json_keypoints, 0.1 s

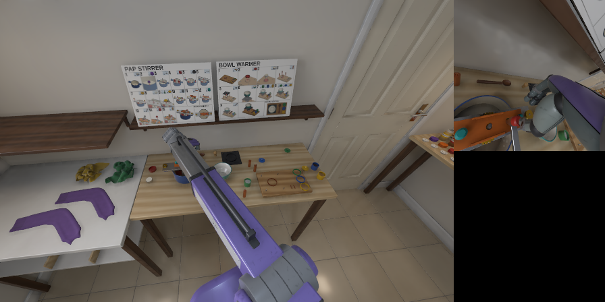R 787 4 179, -3 -1 -100, 51 -86 -1, 32, tips 12 22 123, 23 69 123, 7 70 123, -8 32 78, -18 32 70. Base. Camera 32 136 892, 66 -31 -69, -43 -90 0
{"arm": {"points": [790.9, 4.8, 298.7, 773.8, 26.0, 179.0, 800.3, -18.5, 178.6], "thumb": [12.3, 22.3, 122.8], "index": [23.2, 68.8, 122.7], "middle": [6.7, 69.5, 122.8], "ring": [-8.4, 31.6, 78.2], "little": [-18.1, 32.5, 70.2]}, "base": [0.0, 0.0, 0.000]}

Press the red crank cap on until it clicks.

{"arm": {"points": [790.3, 5.7, 309.9, 773.6, 25.9, 190.0, 799.9, -18.2, 189.9], "thumb": [13.5, 23.6, 122.2], "index": [23.2, 68.5, 122.7], "middle": [6.7, 68.9, 122.6], "ring": [-8.7, 30.8, 77.2], "little": [-17.8, 32.9, 70.3]}}
